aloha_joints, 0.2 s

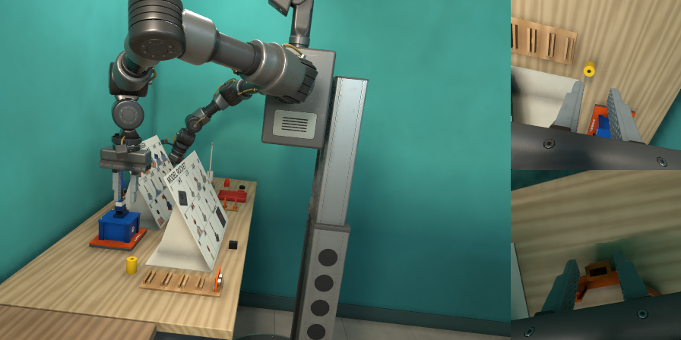R joints 75 55 -123 69 -21 -2 -70, 585 -546 58, 42 0 -91, 1 -100 0, 41. L joints 108 47 -128 117 -62 0 66, 453 344 229, 0 0 -100, 100 0 0, 28. Torso joints 851. Base. Camera 120 1257 546, 2 -97 -23, -99 -4 10
[1.884, 0.815, -2.241, 2.034, -1.083, 0.004, 1.146, 0.26, 1.307, 0.963, -2.139, 1.203, -0.370, -0.029, -1.228, 0.37, 0.851, 0.000, 0.000, 0.000]

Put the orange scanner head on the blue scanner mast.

[1.884, 0.815, -2.241, 2.034, -1.083, 0.004, 1.146, 0.26, 1.292, 0.955, -2.137, 1.187, -0.358, -0.026, -1.228, 0.37, 0.851, 0.000, 0.000, 0.000]
